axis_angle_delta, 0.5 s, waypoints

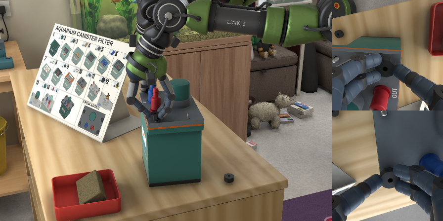R 726 -95 211, 4 13 -99, -12 98 13, 13, tips 0 -15 143, 12 15 145, -12 16 145. L 713 82 211, -12 -5 -99, 99 1 -12, 13, tips 0 15 143, 12 -16 146, -12 -15 146. Base. Camera 736 1124 672, -4 -91 -40, -100 6 -2

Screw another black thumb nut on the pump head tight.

right position: 0.1 0.0 0.1; rotation: 0.01 -0.04 -1.00 3.0; gripper: 0.0; thumb: 0.0 0.9 -0.3; index: 0.0 -0.7 -0.2; middle: 0.0 -0.7 -0.2
left position: -0.1 0.1 0.0; rotation: -0.10 -0.02 -0.99 2.9; gripper: 0.1; thumb: 0.0 -0.7 -0.3; index: 0.0 0.6 -0.2; middle: 0.0 0.6 -0.2
base: 0.0 0.0 0.0
